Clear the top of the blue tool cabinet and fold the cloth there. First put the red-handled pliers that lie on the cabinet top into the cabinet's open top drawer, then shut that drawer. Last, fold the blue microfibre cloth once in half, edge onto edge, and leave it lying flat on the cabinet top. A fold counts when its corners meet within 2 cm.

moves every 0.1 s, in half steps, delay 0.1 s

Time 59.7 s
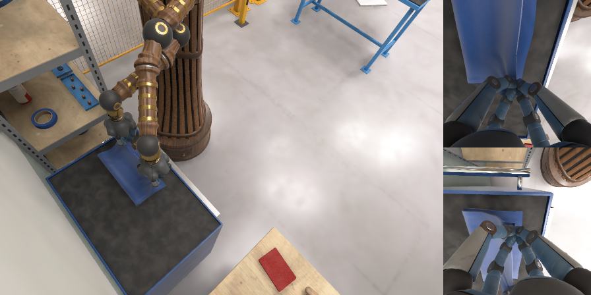C560 R416781410500600500600500498002t500485676i505496681m498506680r488499677e474697497 L458781363500600500493500600001t500507681i511501676m498487676r493497682e460670460

hold
L501496504
R499496504
L501496504
hold
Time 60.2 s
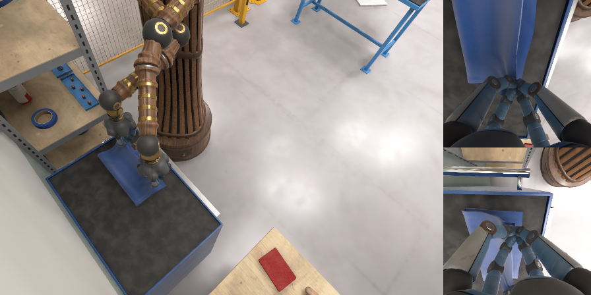C560 R416781410500600500600500498002t500485676i505496681m498506680r488499677e474697497 L458781363500600500493500600001t500507681i511501676m498487676r493497682e460669460

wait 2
Rt500520486i458504466m502460466r535501473 Lt500468476i466499473m502534473r547503463
Rt500507494i486504487m502483483r516501487 Lt500489490i485499488m502516488r522503483
Rt500491501i513504497m502512496r492501499 Lt500512497i510499500m502492500r491503496
Rt500485504i524503499m502523500r483500503 Lt500520498i519498503m502483503r478502497
Rt500484505i525503500m501520501r481500504 Lt500519499i521496504m502481504r473502498
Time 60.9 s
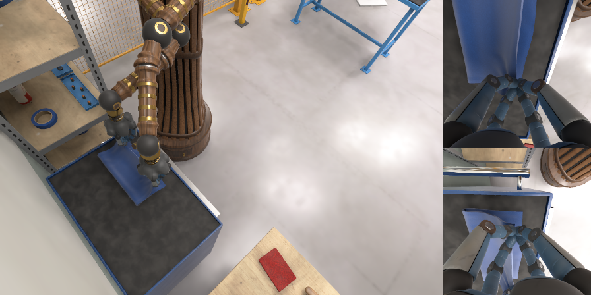C560 R416781410500600500600500498007t500484674i507497678m499510677r486500675e474697497 L458781363500600500493500600005t500511679i512503675m498486675r492499680e459669461

Rt500492502i516501501r488500503 Li513498503m500488503r483500500
Rt500499501i506500501r496500501 Li504500501m500496501r494500500
Rt500501500i501500501 Lm500501500
R502486502r501500500 L501484504i499500500m500501500r501500501
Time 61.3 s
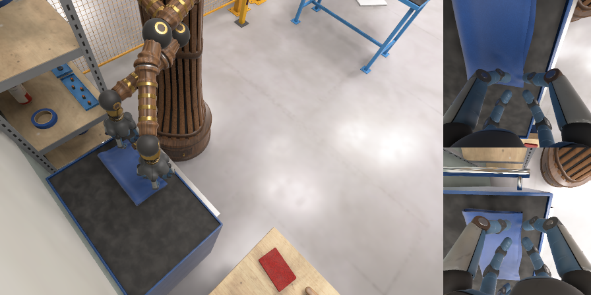C560 R416781410500600500600500498041t500469679i530500678m500529678r469500679e474697497 L458781363500600500493500600041t500530678i531500679m500469679r469500678e459669460

R501462504 L501460506i499500500
R504444509 L504442509
R513438515e513472499 L511434517
R522432521e521466507 L521432525
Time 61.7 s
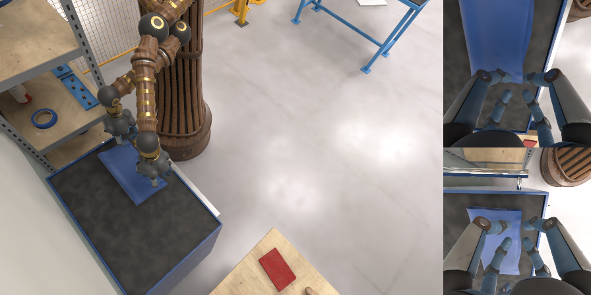C560 R417774411500600500600500498040t500470679i530500679m500530679r470500679e476694498 L458774364500600500493500600040t500530678i530500679m500470679r470500679e456664462

R530426529e527466516 L530426529e481438510
R532434530e525470518 L532430530e488442509
R525448524e518476512 L527444525
R515468516 L517466516
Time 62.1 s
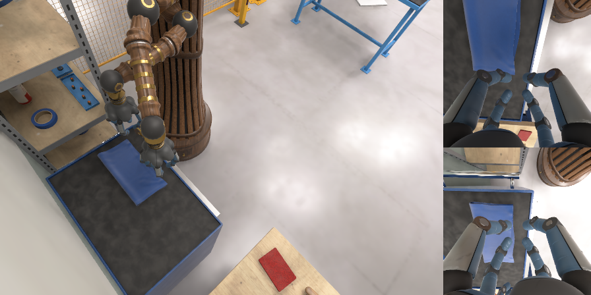C560 R423759416500600499600500498040t500470679i530500679m500530679r470500679e483687503 L464759369500600499493501600040t500530678i530500679m500470679r470500679e449648466

R505486505 L506486508
hold
R498500502
hold
